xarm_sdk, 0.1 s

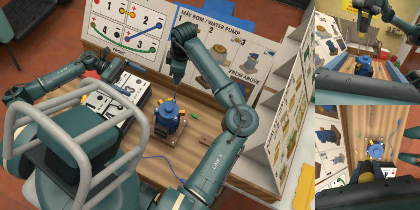R 509 -22 320, 0 0 -100, -97 -24 0, 29. L 466 128 244, 0 -100 0, -100 0 0, 110. Base. Camera -98 -231 1163, 48 22 -85, 47 -88 3
right.set_servo_cartesian([508.6, -21.7, 319.6, 179.9, -0.2, -76.1])
right.set_gripper_position(223)
left.set_servo_cartesian([466.2, 128.2, 243.9, 110.4, -89.9, -20.4])
left.set_gripper_position(850)
base.move(0.0, 0.0, 0.0)

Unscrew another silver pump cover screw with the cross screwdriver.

right.set_servo_cartesian([508.6, -21.7, 319.6, 179.9, -0.2, -99.1])
right.set_gripper_position(0)
left.set_servo_cartesian([466.2, 128.2, 243.9, 170.2, -89.9, -80.1])
